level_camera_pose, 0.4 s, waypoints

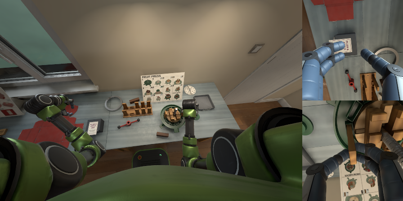R 285 778 366, -11 96 25, -99 -8 -13, 6, tips 0 -12 144, 12 11 146, -12 11 146. L -558 636 302, -17 99 1, 7 0 100, 29, tips 0 24 145, 12 -23 146, -12 -22 147. Base. Head -6 59. Camera 950, 0 86 51, 100 0 0
R571695342489596525401492487006t500500500i500500500m500500500 L360659325483599501507500600029t500500500i500500500m500500500 B500500500 E500500

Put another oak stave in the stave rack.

R566675344489596525401492486000t500519490i500486493m500485493
